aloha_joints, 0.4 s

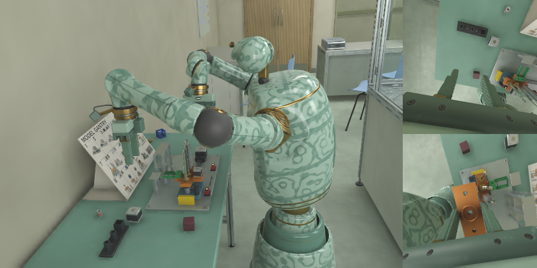R joints 132 5 -84 105 -93 95 -15, 352 90 269, 1 21 -98, 100 -3 1, 44. L joints 147 59 -114 90 -117 131 -19, 503 386 297, 1 0 -100, 0 -100 0, 46. Torso joints 214. Base. Camera 142 1220 704, 17 -91 -37, -99 -15 -8
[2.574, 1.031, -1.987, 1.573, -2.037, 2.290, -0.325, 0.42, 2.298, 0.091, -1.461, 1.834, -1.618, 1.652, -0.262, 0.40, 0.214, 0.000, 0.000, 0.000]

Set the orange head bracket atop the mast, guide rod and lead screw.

[2.574, 1.032, -1.987, 1.574, -2.037, 2.290, -0.325, 0.42, 2.284, 0.066, -1.462, 1.827, -1.624, 1.633, -0.273, 0.31, 0.214, 0.000, 0.000, 0.000]
